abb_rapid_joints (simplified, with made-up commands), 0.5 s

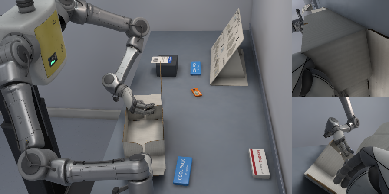R joints 21 44 -7 78 112 -98 -87, 524 -331 43, -8 49 -87, -14 86 50, 30, tips 14 25 134, 25 70 136, 7 72 135, -11 72 131. L joints 58 37 -117 115 -41 -73 40, 509 27 60, 92 14 -36, -14 99 4, 0, tips 17 -43 134, 24 -57 135, 7 -56 136, -11 -43 127. Torso joints 832. Base. Camera 771 -1215 988, -18 81 -56, 98 17 -8
T_ROB_R: MoveAbsJ [20.8,43.8,-7.3,78.1,112.1,-97.9,-86.5], v10, fine, tool0;
T_ROB_R: g_MoveTo 29.5;
T_ROB_R: Set_thumb [14.4,25.5,134.2];
T_ROB_R: Set_index [25.0,70.0,135.6];
T_ROB_R: Set_middle [6.5,72.4,135.0];
T_ROB_R: Set_ring [-11.1,71.9,131.2];
T_ROB_L: MoveAbsJ [57.5,36.8,-116.6,114.5,-40.7,-73.5,40.5], v10, fine, tool0;
T_ROB_L: g_MoveTo 0.0;
T_ROB_L: Set_thumb [17.3,-43.0,133.7];
T_ROB_L: Set_index [23.8,-57.2,135.3];
T_ROB_L: Set_middle [6.6,-56.1,135.5];
T_ROB_L: Set_ring [-10.8,-43.3,126.7];
Set_torso [831.7];
Set_base [0.0,0.0,0.0];

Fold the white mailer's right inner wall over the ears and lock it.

T_ROB_R: MoveAbsJ [20.8,43.7,-7.3,78.4,112.2,-97.8,-86.2], v10, fine, tool0;
T_ROB_R: g_MoveTo 21.4;
T_ROB_R: Set_thumb [14.4,24.3,134.1];
T_ROB_R: Set_index [25.1,58.4,135.7];
T_ROB_R: Set_middle [6.5,64.0,135.1];
T_ROB_R: Set_ring [-11.1,62.0,131.3];
T_ROB_L: MoveAbsJ [56.7,36.1,-117.3,112.6,-42.7,-74.1,40.6], v20, fine, tool0;
T_ROB_L: Set_thumb [19.4,-64.2,124.6];
T_ROB_L: Set_index [22.4,-43.6,129.5];
T_ROB_L: Set_middle [5.7,-48.4,131.6];
T_ROB_L: Set_ring [-11.0,-48.7,129.9];
Set_base [0.0,-0.1,0.0];
